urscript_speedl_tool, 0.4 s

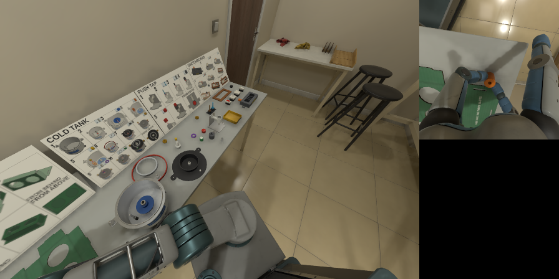R -507 649 -226, 0 100 0, -95 0 -32, 19, tips 0 -17 157, 112 0 148, 0 20 157, -112 0 148. Base. Camera 680, 0 77 64, 100 0 0

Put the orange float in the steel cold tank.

speedl(in_tool([-0.008, -0.007, -0.029, 0.00, 0.00, 0.00]), a=5)
rq_move(249)
set_thumb([0.000, 0.000, 0.000])
set_index([-0.007, 0.000, 0.005])
set_middle([0.000, 0.000, 0.000])
set_ring([0.022, 0.000, 0.011])
set_base([0.000, 0.000, 0.000])
